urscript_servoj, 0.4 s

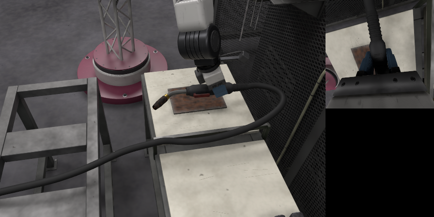R joints -61 34 33 86 55 27 59, 376 797 95, -25 32 -91, 75 67 3, 33. Camera 1040 1058 736, -55 -40 -73, -58 81 0
servoj([-1.0697, 0.5865, 0.5831, 1.5092, 0.9641, 0.4742, 1.0312])
rq_move(166)

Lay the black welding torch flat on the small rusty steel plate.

servoj([-1.0526, 0.5502, 0.6653, 1.5197, 1.0786, 0.4627, 0.8953])
rq_move(192)
